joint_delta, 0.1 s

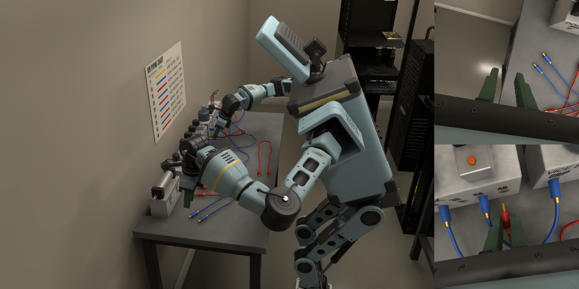R joints 89 53 -75 103 54 -72 51, 578 -288 48, 43 0 -90, 1 -100 1, 13. L joints 78 69 -35 105 77 -103 28, 486 446 187, 17 0 -99, 2 -100 0, 28. Torso joints 417. Base. Camera 148 1340 916, 22 -85 -48, -97 -23 -4

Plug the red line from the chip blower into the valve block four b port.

R501499504482511511481487
